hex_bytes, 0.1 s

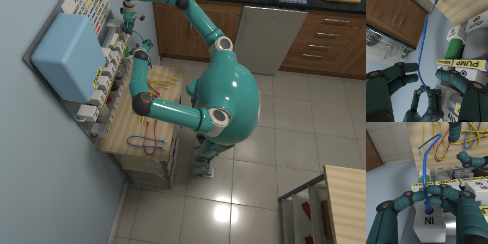R -295 887 1073, -16 98 7, -23 3 -97, 1, tips 0 -11 130, 12 7 131, -12 8 130. L -238 934 1004, -16 48 86, -90 28 -33, 30, tips 0 25 129, 12 -23 130, -12 -23 131. Base. Camera 2109, 0 88 48, 100 0 0

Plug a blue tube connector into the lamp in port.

800800800800800800FFF800800800800800800800800800800800800800800800C15800800800800800800800800800800800800
